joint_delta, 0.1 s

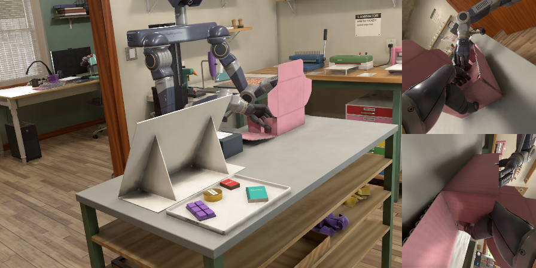R joints -6 14 -12 94 32 -55 -96, 547 3 885, 78 3 -63, -4 100 0, 0, tips 13 39 124, 22 51 125, 4 51 124, -13 50 122, -28 50 110. L joints 47 32 -33 81 77 -97 -85, 484 202 903, 21 -33 -92, -8 93 -36, 61, tips 14 -10 124, 21 -86 126, 4 -85 125, -13 -83 122, -27 -84 109. Torso joints 589. Base. Camera 1661 -1441 1385, -71 65 -27, 69 71 -9

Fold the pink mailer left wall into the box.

R502495501490509516484501t503530486i498481490m500495498r501493497l500498499 L508511455504447510502491t501494500i500504500m500503500r500502500l500501500 B500500500
